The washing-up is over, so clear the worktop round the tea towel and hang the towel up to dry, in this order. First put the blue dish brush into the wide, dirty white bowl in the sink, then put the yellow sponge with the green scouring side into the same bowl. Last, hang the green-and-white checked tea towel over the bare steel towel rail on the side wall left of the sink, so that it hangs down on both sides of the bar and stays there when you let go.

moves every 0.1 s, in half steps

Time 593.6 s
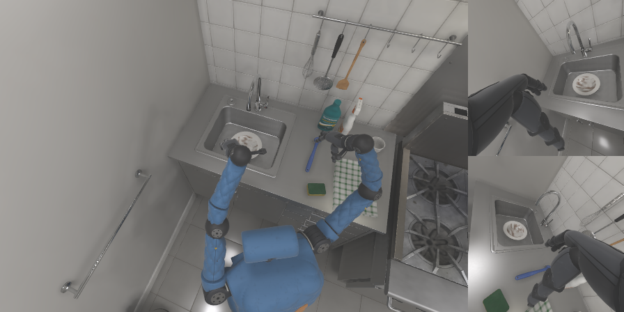C562 R597740385500600500461500592096t517487622i529606624m506607625r482607621e640756340 L493727373500600500538500408096t517513622i529394623m506393625r482393621e475732300

R498496496 L498498494
hold
R496498498500498502500 L498500496
R490500498500498504500
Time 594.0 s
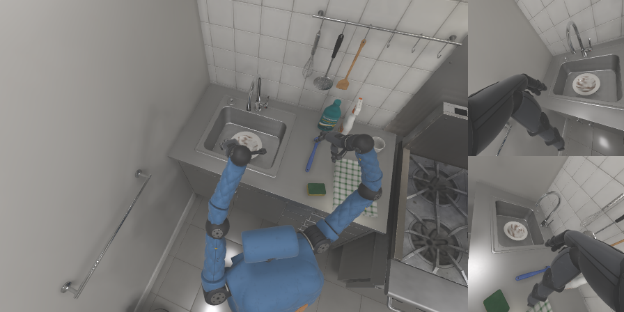C562 R596740385499600500460500592096t517487622i529606624m506607625r482607621e640756340 L493727373500600500538500408096t517513622i529394623m506393625r482393621e475732300

R484502498498496508500
R476502498498494512500
R470502500498492516500
R464502498496490520500
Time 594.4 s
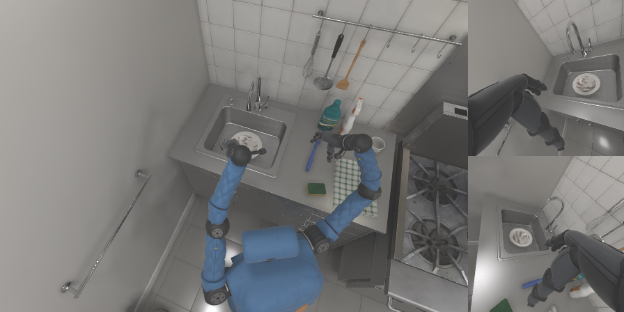C562 R590741386489599498456497590096t517487622i529606623m506607625r482607621e641758341 L493728373500600500538500408096t517513622i529394623m506393625r482393621e475732300

R460502496494490524500e506512502
R454500494492488528500e508512500
R450498490490488532500e506516504
R448496486488488536500e506518506
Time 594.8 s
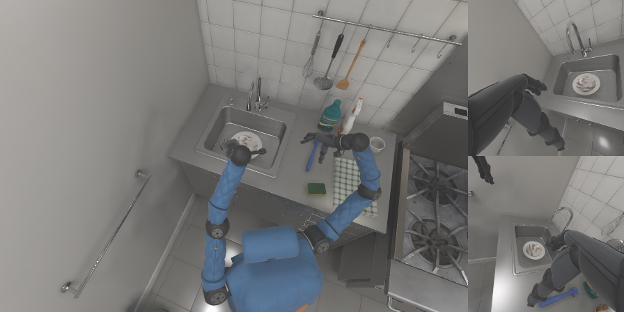C562 R579741384468594489449493586096t517487622i529606623m506607625r482607621e642761341 L493728373500600500538500408096t517513622i529394623m506393625r482393621e475732300

R446492484484488540500e508522506
R446484480480488544500e508522506
R446476476474488548500e508524504
R450468474470488552500e510526502
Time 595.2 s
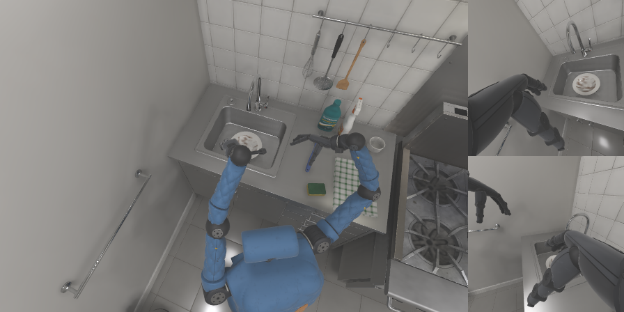C562 R567737380441575471445488583096t517487622i529606623m506607625r482607621e644765342 L493728373500600500538500408096t517513622i529394623m506393625r482393621e476732300

R458460476464488554500
R466452478460490556500
R476444484454492558500
R488436492447494562500
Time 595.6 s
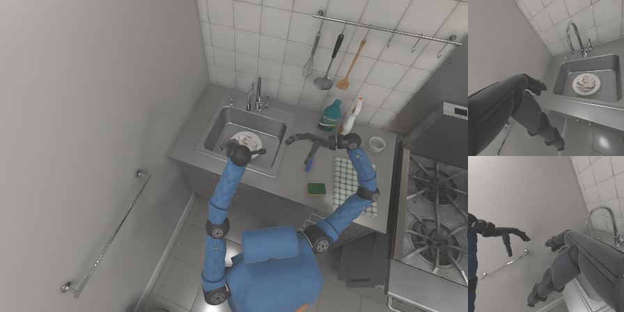C562 R560725376420531449444490582096t517487622i529606623m506607625r482607621e646771343 L493727373500600500538500408096t517513622i529394623m506393625r482393621e476732300

R502432502441494563500e514528494
R516432516437496563500e516526490
R530434534431496565500
R544442554425496565500
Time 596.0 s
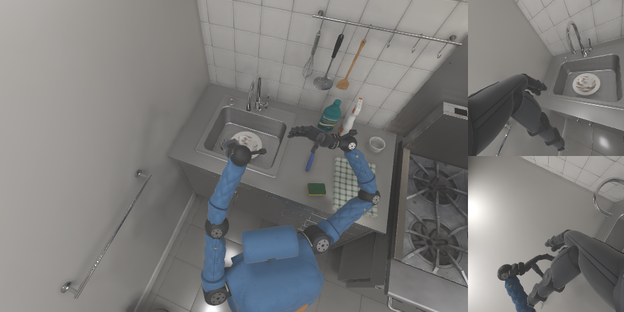C562 R564709382423465447442504581096t517487622i529606623m506607625r482607621e649778341 L493727373500600500538500408096t517513622i529394623m506393625r482393621e475732300

R557456574419498563500
R567476587415498563500
R567498595413498561500
R561520601414496555500
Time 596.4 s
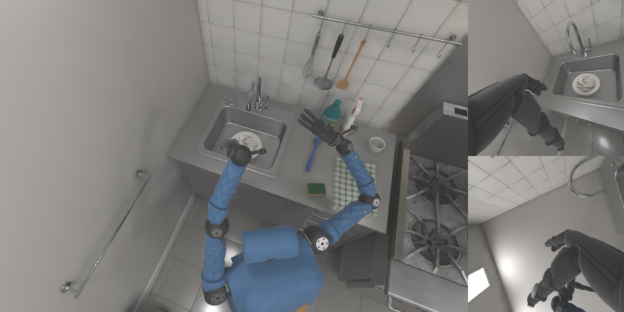C562 R580704403454412488434525571096t517487622i529606623m506607625r482607621e652784338 L493728373500600500538500408096t517513622i529394623m506393625r482393621e475732300

R545542600416494551500
R525558592418490545500
R509570582422490539500
R505576572428492533500
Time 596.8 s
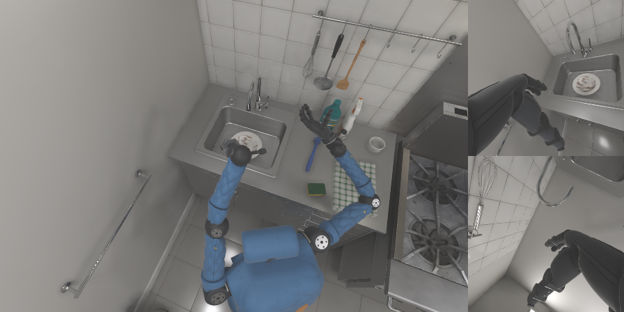C562 R586718426483410541419537546096t517487622i529606623m506607625r482607621e653787338 L493728373500600500538500408096t517513622i529394623m506393625r482393621e475732300

R509582564432498527500
R520586554434504521500
R532594544434510513500
R538598532434512507500
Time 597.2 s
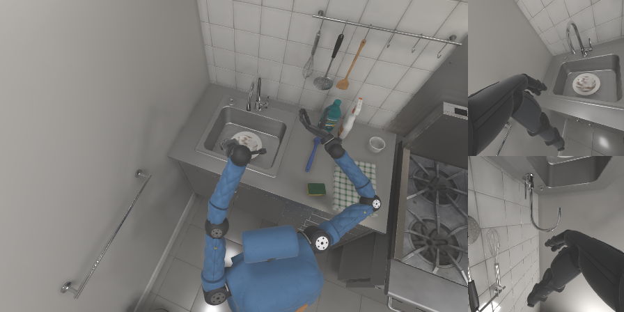C562 R593740439497440580415544530096t517487622i529606623m506607625r482607621e654788336 L493727373500600500538500408096t517513622i529394623m506393625r482393621e475732300

R538598518436510503500
R534596504438506501500
R530592494436504505500
R528590488432506513500
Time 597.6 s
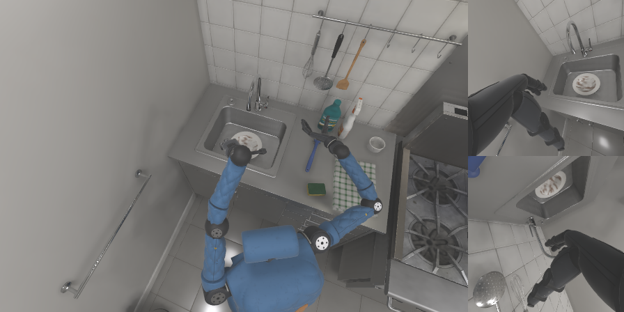C562 R600763440502484599415551510096t517487622i529606623m506607625r482607621e655790334 L493727373500600500538500408096t517513622i529394623m506393625r482393621e475732300

R526588482426510527500
R524580480426518539500
R520566480432522541500
R514552480440524541500
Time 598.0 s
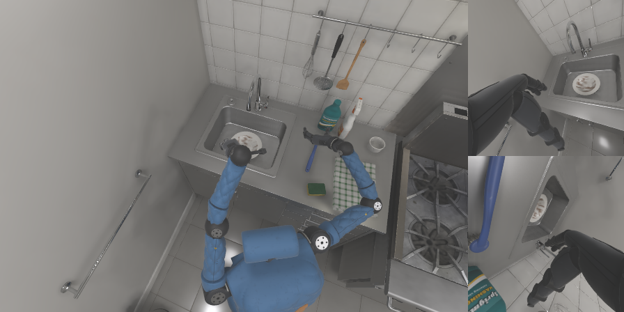C562 R606782436512537592404528501096t517487622i529606623m506607625r482607621e655789335 L493727373500600500538500408096t517513622i529394623m506393625r482393621e475732300

R510542478448524538500
R508536478452524534500
R506530478456524530500
R504526478458522526500
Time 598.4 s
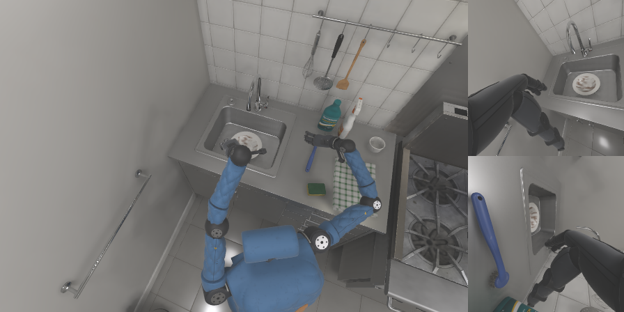C562 R608791431513570571401504513096t517487622i529606623m506607625r482607621e655789335 L493728373500600500538500408096t517513622i529394623m506393625r482393621e475732300

R502522478462520524500
R502516478466520524500
R500514480468520520500
R500512480470518516500
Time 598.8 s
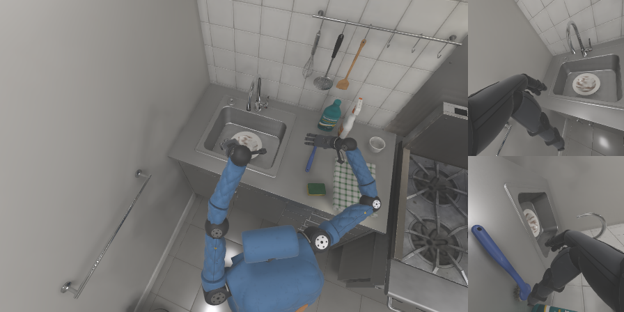C562 R608797426508587548404493528096t517487622i529606623m506607625r482607621e654789336 L493727373500600500538500408096t517513622i529394623m506393625r482393621e475732300

R500508482474514514500
R500504484478512514500
R498504486482510510500
R498502488486508508500
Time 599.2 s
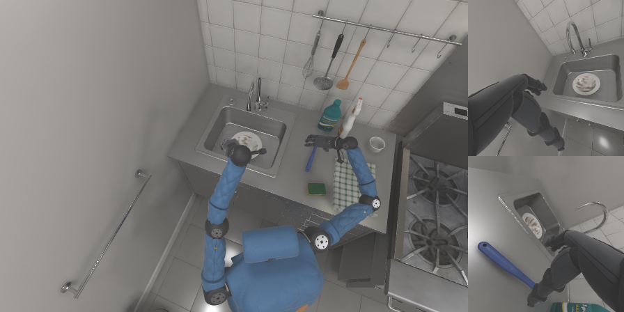C562 R608799423503594533408490538096t517487622i529606623m506607625r482607621e654788337 L493727373500600500538500408096t517513622i529394623m506393625r482393621e475732300

R500500492490508506500
R500498494494506504500
R498498494496502502500
hold
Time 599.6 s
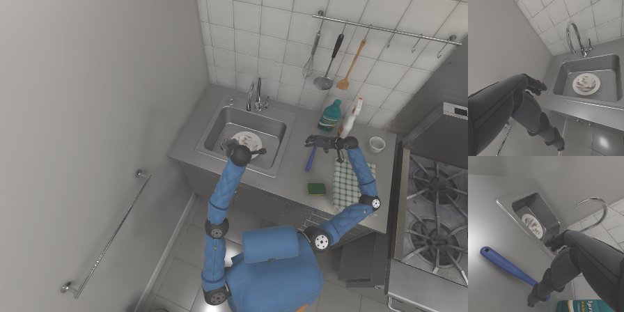C562 R608799422501596529410489541096t517487622i529606623m506607625r482607621e654788337 L493727373500600500538500408096t517513622i529394623m506393625r482393621e475732300

hold
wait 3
R498492496
R498492494
hold
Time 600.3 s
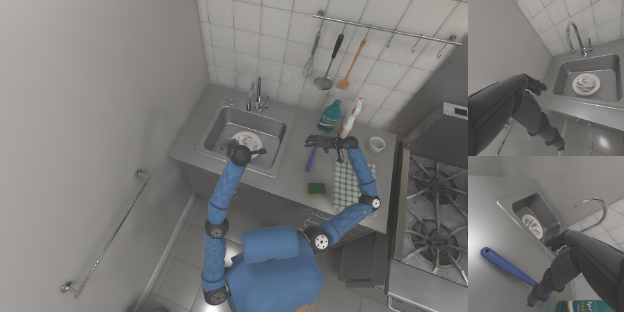C562 R608799422502596529410489541096t517487622i529606623m506607625r482607621e654788337 L493727373500600500538500408096t517513622i529394623m506393625r482393621e475732300

hold
hold
R500498500t500504501i500496501m500495500r500495500
R500502502
R502506504i500496501m500495500r500495500
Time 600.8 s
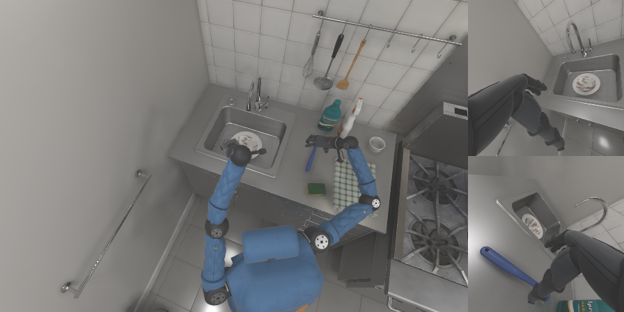C562 R608800422502596529410489541095t517491623i529602624m506603625r482602621e654788337 L493727373500600500538500408096t517513622i529394623m506393625r482393621e475732300

R504510508500500498500t500506501i499494500m500495500r500495500
R504516514t500508501m500495500r500495500
R506520518i500495500m500495500r500495500
R508522520500500498500t500505500i500495500m500495500r500495500
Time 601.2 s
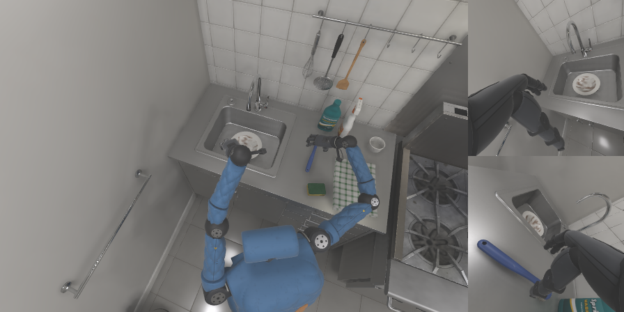C562 R609804426502596528409490541082t517499624i528596625m506597625r483597621e653788338 L493728373500600500538500408096t517513622i529394623m506393625r482393621e475732300

R510526520t500503500i499494500m500495500r500495500
R508530518502500498500t500503500m500495500r500495500
R506530512t500504500i500495500m500495500r500495500
R502530506i499495500m500495500r500495500
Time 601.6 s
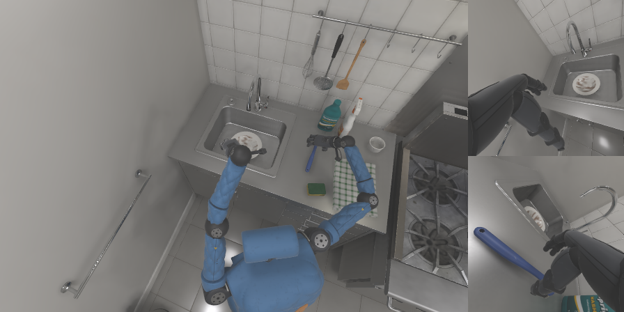C562 R611811430504596529409491541071t517502624i527589625m506591625r483591621e652789339 L493728373500600500538500408096t517513622i529394623m506393625r482393621e475732300

R500530500t499504500i499495500m500495500r500495500
R498526496t499504500i499495500m500495500r500495500
R500522496i500495500m500495500r500495500
R500518498t500503500i500495500m500495500r500495500
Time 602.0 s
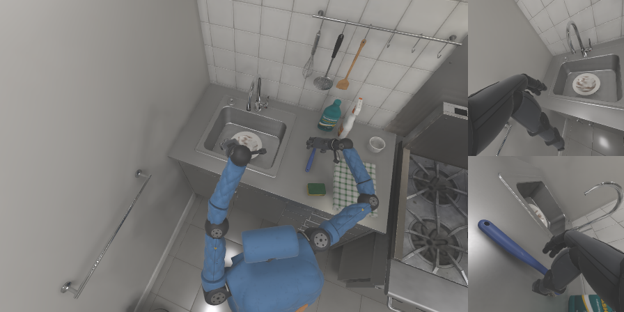C562 R611818430504596529409491541061t516506624i527583625m506585625r484585621e653790338 L493727373500600500538500408096t517513622i529394623m506393625r482393621e475732300

R498516498t500503500i500495500m500495500r500495500
R498514496t500503500i500495500m500495500r500495500
R500512496t500503500i500495500m500495500r500495500
R498508498t500504500i500495500m500495500r500495500
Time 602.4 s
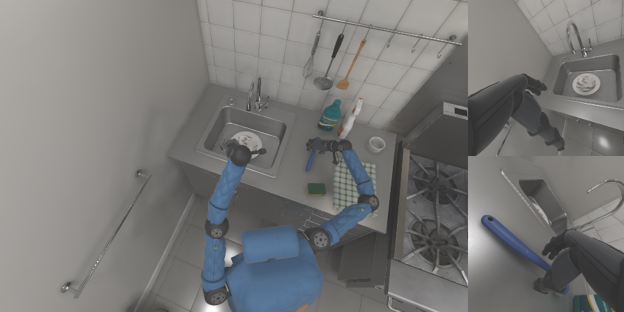C562 R611821430504596529409491541052t517510624i526577625m506579625r485579621e653791337 L493727373500600500538500408096t517513622i529394623m506393625r482393621e475732300

R498504498t500504500i500495500m500495500r500495500
Rt500504500i500495500m500495500r500495500
Rt500504500i500495500m500495500r500495500
Rt500505500i500495500m500495500r500495500
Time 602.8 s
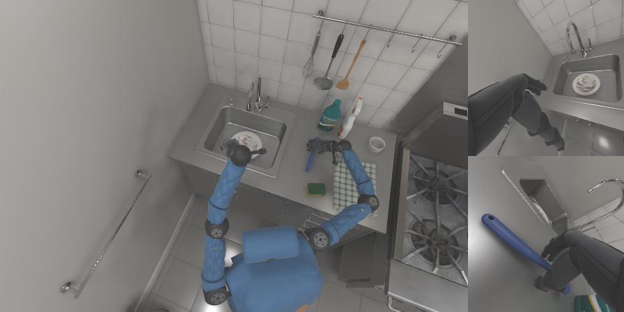C562 R611822431504596529409491541041t517514624i526571625m506573625r485573621e654791337 L493727373500600500538500408096t517513622i529394623m506393625r482393621e475732300

Rt500505500i500495500m500495500r500495500
Rt500505500i500495500m500495500r500495500
Rt500506500i500495500m500495500r500495500
Rt500506500i500495500m500495500r500495500
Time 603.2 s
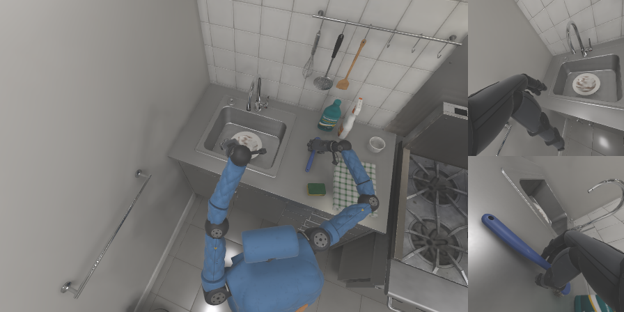C562 R611822431504596529409491541029t517520624i525565625m506567625r486567621e654791337 L493727373500600500538500408096t517513622i529394623m506393625r482393621e475732300

Rt500506500i500495500m500495500r500495500
Rt500506500i500495500m500495500r500495500
Rt500506500i500495500m500495500r500495500
Rt500506500i500495500m500495500r500495500
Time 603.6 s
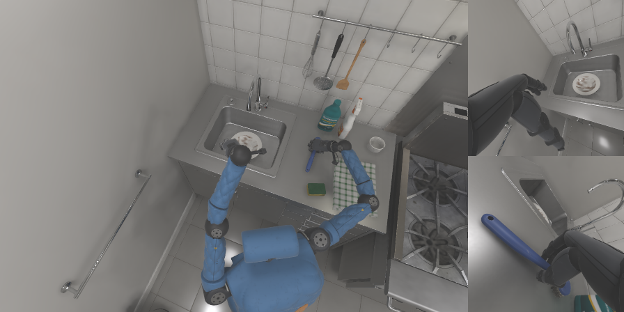C562 R611822431504596529409491541017t517527624i525560625m506561625r486561621e654791337 L493727373500600500538500408096t517513622i529394623m506393625r482393621e475732300

Rt500506500i499495500m500495500r500495500
Rt500506500i499494500m500495500r500495500
Rt500501500i500497500m500495500r500500499
Rt500505499i500498499m500499500r500498499
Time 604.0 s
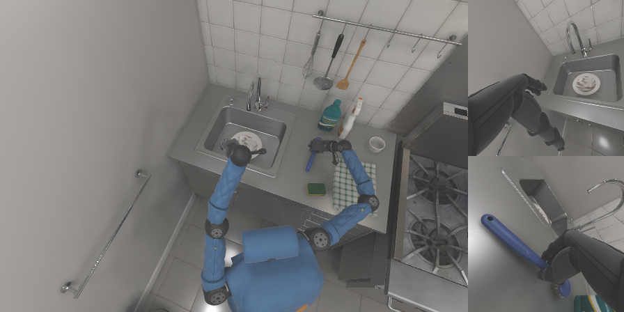C562 R611822431504596529409491541011t517528625i524556626m506557625r486558621e654791337 L493727373500600500538500408096t517513622i529394623m506393625r482393621e475732300

Rt501510497i500496498m500499499
Rt501515496i500494497m500499498r500499500
Rt501515496i499493497m500497498
Ri499492497m500496498r500498499
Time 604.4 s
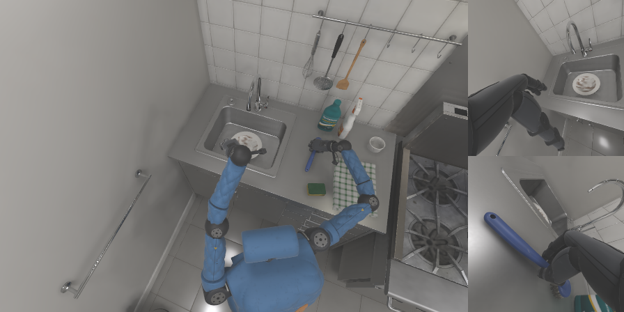C562 R611822431504596529409491541008t517532624i524556625m506557624r486558621e654791337 L493728373500600500538500408096t517513622i529394623m506393625r482393621e475732300

hold
hold
R498484496
R500468496
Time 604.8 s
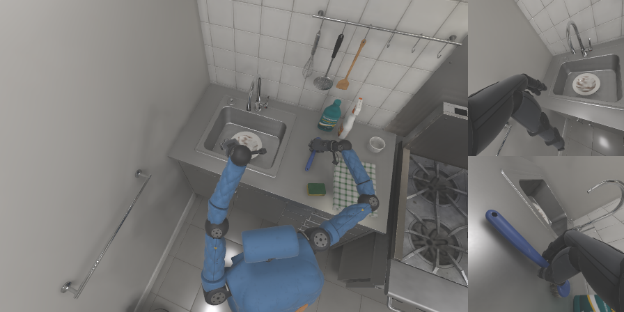C562 R611820430504596529409491541007t517532624i524555624m506557624r486558621e653791338 L493728373500600500538500408096t517513622i529394623m506393625r482393621e475732300

R498446496
R496428498500502500500
R482420502500504502500
R462426504500504504500
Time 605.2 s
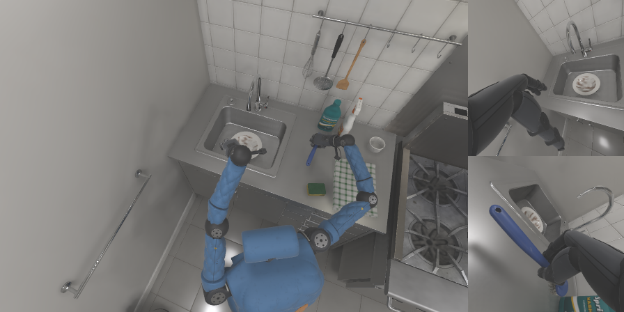C562 R609806431503596529410490543006t517533624i524555624m506556624r486558621e651789341 L493727373500600500538500408096t517513622i529394623m506393625r482393621e475732300

R434454511500506504500
R412482517500510506500
R400498521498512506500
R398504521498512506500
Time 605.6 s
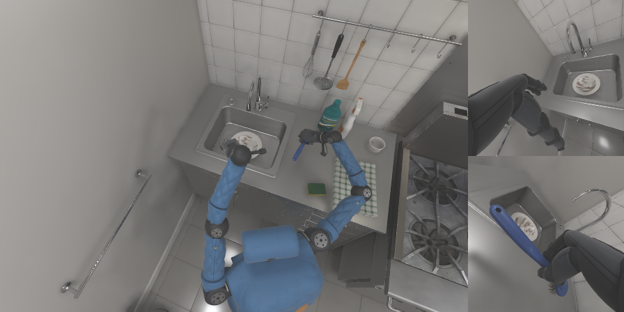C562 R590803436501596527414487550006t517533624i524555624m506556624r486558621e645786348 L493728373500600500538500408096t517513622i529394623m506393625r482393621e475732300

R398506519498512508500
R400508517498512508500
R400506519498512508500
R400506519498512508500
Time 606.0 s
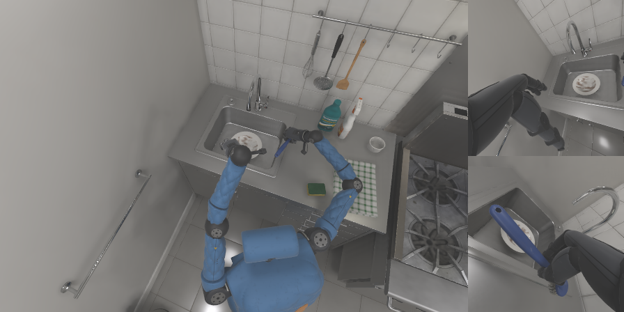C562 R568805441498597525420483558006t517533624i524555624m506556624r486558621e636784357 L493727373500600500538500408096t517513622i529394623m506393625r482393621e475732300

R400506519500512508500
R398508519500512506500e438490541
R398508519498512506500e430488541
R400504519498512508500e424486539
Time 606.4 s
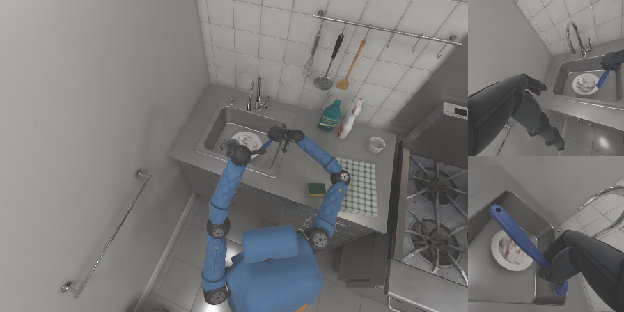C562 R546808446495597524427481565006t517533624i524555624m506556624r486558621e623782366 L493728373500600500538500408096t517513622i529394623m506393625r482393621e476733300

R400504519498512508500
R400504519500512508500
R400510519500514506500
R402508519498514506500
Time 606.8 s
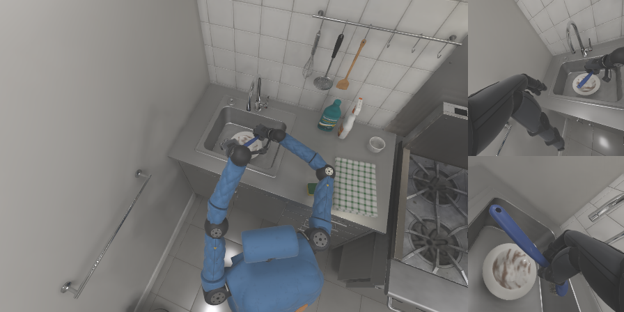C562 R524810451493597522435478572006t517533624i524555624m506556624r486558621e606781373 L493728373500600500538500408096t517513622i529394623m506393625r482393621e475732300

R408506517498510506500
R418504515500510506500
R442502510502508506500
R464498504502504504500
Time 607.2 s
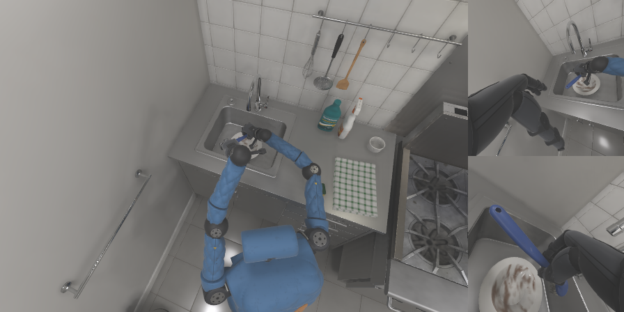C562 R509811454490597522440476577006t517533624i524555624m506556624r486558621e589781376 L493728373500600500538500408096t517513622i529394623m506393625r482393621e475732300

R486498500
R494496496500500500500
hold
hold
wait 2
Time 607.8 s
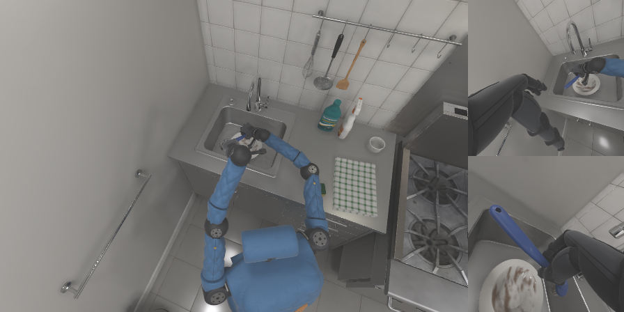C562 R507811454490597522440476577006t517533624i524555624m506556624r486558621e587781376 L493728373500600500538500408096t517513622i529394623m506393625r482393621e475732300

R502496498i500495498m500497499r500497499
hold
hold
hold
